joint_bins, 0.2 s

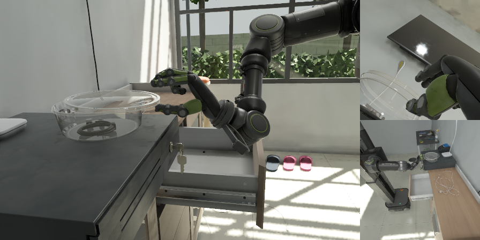R joints 84 1 50 84 -38 97 -47, 542 155 302, 96 26 -9, 9 2 100, 36, tips 16 24 113, 25 76 114, 7 76 114, -12 46 63, -26 44 58. Torso joints 690. Camera 377 673 409, 23 -93 -29, -97 -22 -4

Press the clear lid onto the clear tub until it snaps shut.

138 139 135 156 144 120 117 110 128 128 128 128 128 128 128 128 128 128 128 128 128 128 128 128
